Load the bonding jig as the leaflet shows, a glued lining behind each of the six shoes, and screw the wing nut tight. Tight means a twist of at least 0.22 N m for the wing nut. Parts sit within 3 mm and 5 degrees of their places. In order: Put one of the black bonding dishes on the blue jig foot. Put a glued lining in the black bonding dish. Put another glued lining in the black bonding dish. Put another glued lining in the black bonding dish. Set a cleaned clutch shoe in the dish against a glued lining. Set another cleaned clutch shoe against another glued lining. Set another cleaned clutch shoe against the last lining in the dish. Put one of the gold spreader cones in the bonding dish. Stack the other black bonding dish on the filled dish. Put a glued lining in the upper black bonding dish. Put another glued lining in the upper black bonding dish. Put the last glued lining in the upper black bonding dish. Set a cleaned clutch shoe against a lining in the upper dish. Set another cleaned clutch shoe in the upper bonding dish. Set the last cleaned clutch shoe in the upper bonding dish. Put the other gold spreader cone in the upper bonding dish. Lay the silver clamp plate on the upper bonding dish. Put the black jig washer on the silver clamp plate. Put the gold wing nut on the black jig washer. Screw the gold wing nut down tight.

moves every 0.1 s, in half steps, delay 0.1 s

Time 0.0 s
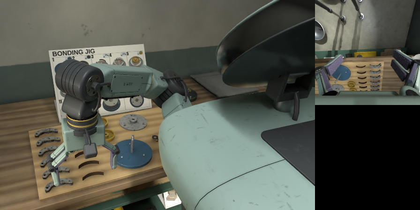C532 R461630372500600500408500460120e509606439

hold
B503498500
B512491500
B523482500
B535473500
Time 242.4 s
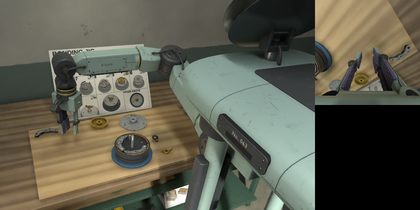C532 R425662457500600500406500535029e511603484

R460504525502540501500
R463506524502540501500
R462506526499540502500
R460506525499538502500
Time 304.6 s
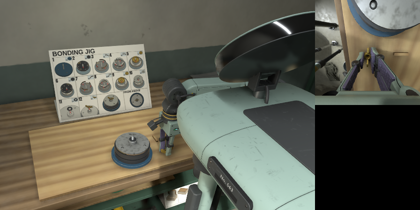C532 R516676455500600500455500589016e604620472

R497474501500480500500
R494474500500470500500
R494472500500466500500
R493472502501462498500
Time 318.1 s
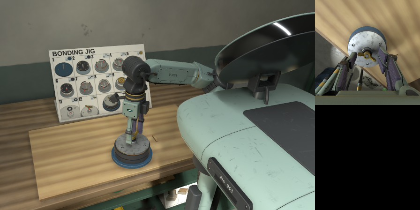C532 R484658450500600500519500598058e559624492

R500500500500386500500e500498500
R500500500500392500500e505494498
R500500500500416500500e508490495
R501500498500446500500
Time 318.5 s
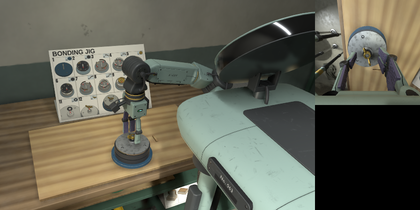C532 R484658450500600500436500577058e559623492

R501500498500472500500
hold
hold
R500500500500502500460
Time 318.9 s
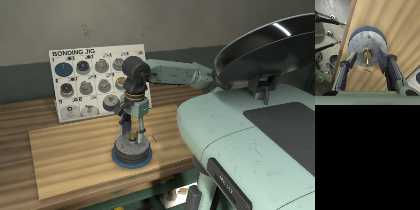C532 R484658449500600500423500564058e558624492

R500500500500502500460
R500500500500500500460
R500500500500500500460
R500500500500500500465
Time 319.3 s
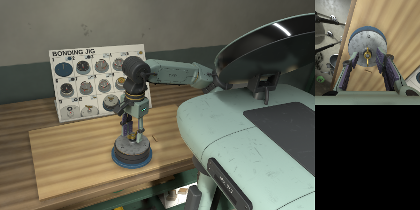C532 R484658449500600500424500565040e558624492

hold
hold
hold
hold
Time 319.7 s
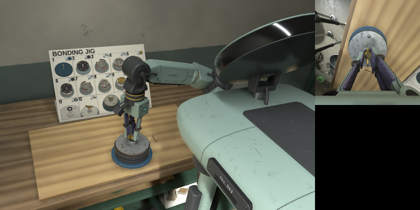C532 R484658449500600500424500565017e559624492

hold
R499500502500504500500
R499500502500520500500
R500500500500540500500
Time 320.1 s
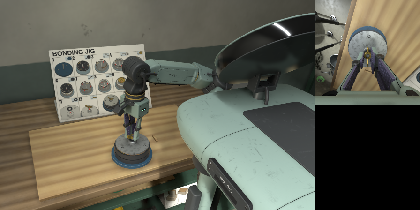C532 R484658449500600500425500567016e559623492

R500500500500572500500
R499500502500598500500
R499500502500610500500e518466481
R499500502500612500500e503492497
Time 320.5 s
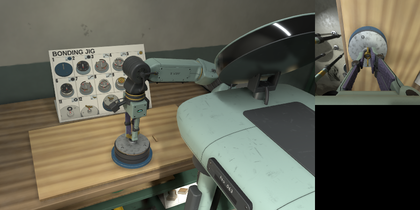C532 R484658449500600500472500596016e564615488

R499500502500612500500e497502503
R499500502501612498500e498500499
R499500502501612498500e501496496
R501500503500614500500e500500500
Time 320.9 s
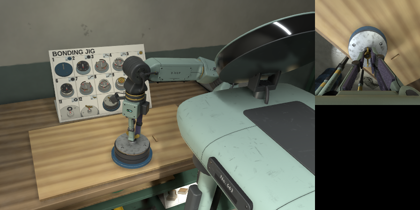C532 R484658449500600500549500587016e564615487

R501500503500616500500e501500503
R501500503501614498500e497502501
R501500503501614498500e499500497
R501500503501612498500e497506503
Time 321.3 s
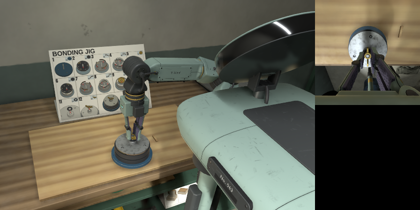C532 R484658449500600499597500524016e564615488

R501500503501612498500e501490496
R501500503501608498500e514468482
R502500501501586498500e513474484
R502500501501554498500e501496496
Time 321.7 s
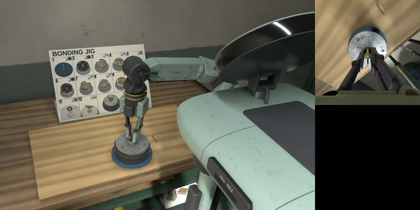C532 R484658449500600499586500449016e566611486

R502500501501526498500
hold
hold
R502500501500500500540
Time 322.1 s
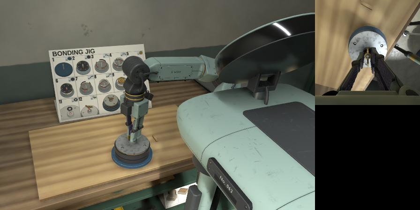C532 R484658450500600500576500435016e565612486

R502500501500500500540
R502500501500500500540
R500500500500500500537
hold
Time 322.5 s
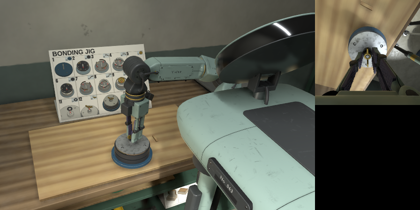C532 R484658450500600500576500435028e566612486

hold
hold
hold
R500500500501496498500
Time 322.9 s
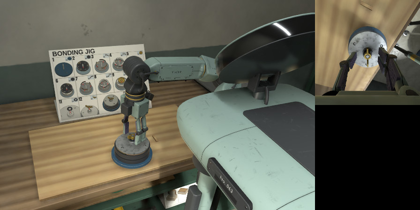C532 R484658450500600500576500435058e566612486

R500500500500484500500e490514509
R500502500500466500500
R500502500500432500500
R500502500500402500500e465560534
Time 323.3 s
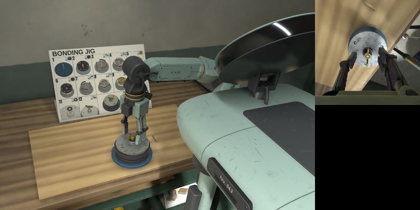C532 R484658450500600500586500449058e563617489

R500500500500390500500
R500500500500386500500e482532514
R500500500500388500500e498502499
R500500500500388500500e503492497
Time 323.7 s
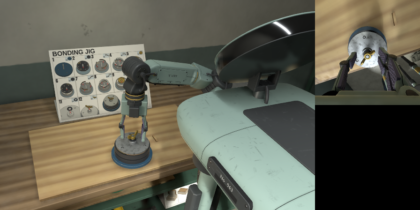C532 R484658450500600500597500526058e559624492

R500500500500386500500e501496498
R501502498500386500500e497502501
R501500498500386500500e497508503
R500500500500386500500e500500500
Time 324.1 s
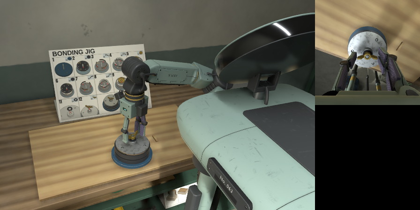C532 R484658449500600500556500583058e559624492

R499500502500386500500e506492496
R500498500499386502500e505492498
R500498500499386502500e501502503
R500500500500388500500e499504502
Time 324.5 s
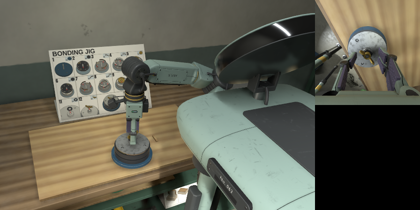C532 R484658449500600500469500595058e559624492

R500502500500416500500
R500500500500444500500e499502502
R500498500500472500500
hold
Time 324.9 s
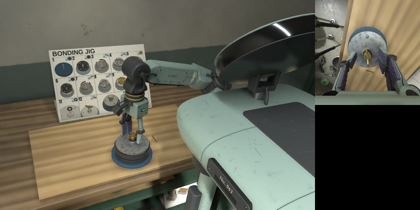C532 R484658450500600500424500565058e558624493

hold
R500500500500502500460
R500500500500502500460
R500500500500500500460
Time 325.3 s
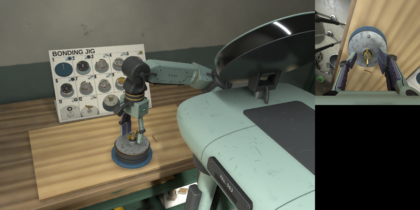C532 R484658449500600500424500565055e558624493

R500500500500500500460
R500500500500500500465
hold
hold
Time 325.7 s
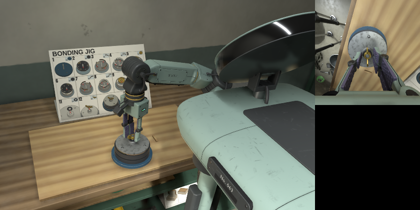C532 R484658449500600500424500565022e558624493

hold
hold
hold
R499500502500504500500
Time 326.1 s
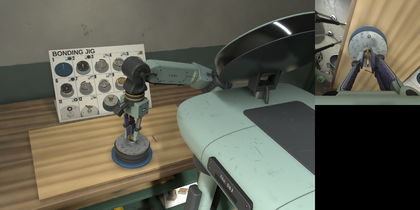C532 R484658449500600500424500565016e558624493

R499500502500520500500
R499500502500542500500
R499500502500572500500
R499500502502598501500
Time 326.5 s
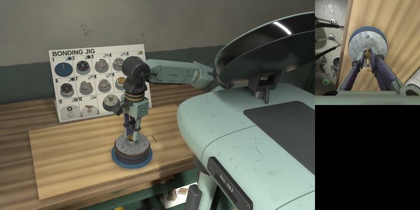C532 R484658449500600500434501575016e560622492

R499500502502612501500e522462476
R499500502500614500500e507490492
R499500502500614500500e500500500
R501500503501614498500e497502503
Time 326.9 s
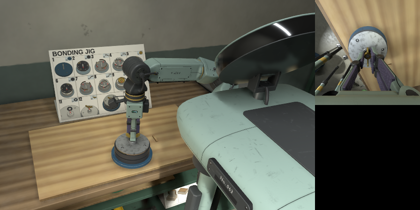C532 R484658449500600499511501599016e564615488

R501500503501612498500e500500500
R501500503501612498500e503496497
R501500503501616498500e501498498
R501500503501612498500e497506503
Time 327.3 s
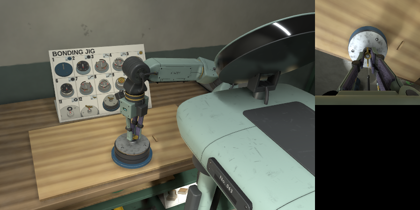C532 R484658449500600499580500560016e564615488

R501500503501612498500e497504503
R501500503501612498500e501496498
R501500503501616498500e504490495
R504500501501608498500e514472482
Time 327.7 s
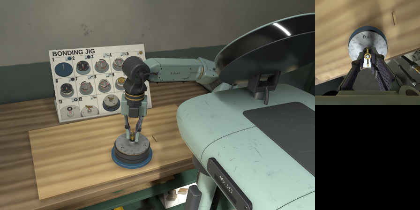C532 R484658449500600499600500494016e564615488

R504500501501584498500
R502500501501554498500e509482488
R502500501501528498500
hold
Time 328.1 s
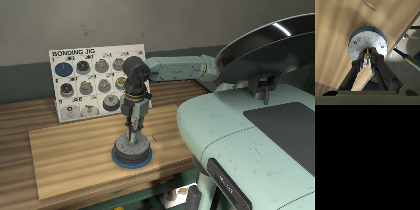C532 R484658450500600500579500439016e566610485

hold
R502500501500500500540
R502500501500500500540
R502500501501500498540
